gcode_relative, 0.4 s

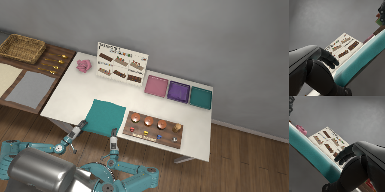R 440 -127 815, 72 19 -67, 65 17 74, 64, tips 15 8 124, 21 86 125, 4 87 125. L 431 109 820, 72 -19 -67, -65 18 -74, 64, tips 15 -8 124, 21 -87 125, 4 -88 125. Base. Camera 186 -311 2051, 46 4 -89, 26 -96 10

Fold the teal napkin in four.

T1 G91 G1 X-12.7 Y-2.1 Z12.2 A-0.3 B0.7 C0.0 S49.1
T1 M100 (thumb) 0.1 5.3 0.0
T1 M100 (index) -0.1 -7.4 0.0
T1 M100 (middle) 0.0 -7.2 0.0
T2 G91 G1 X-10.5 Y0.6 Z9.1 A0.0 B0.7 C0.0 S50.8
T2 M100 (thumb) 0.1 -4.6 0.0
T2 M100 (index) -0.1 7.4 0.0
T2 M100 (middle) 0.0 8.1 0.0
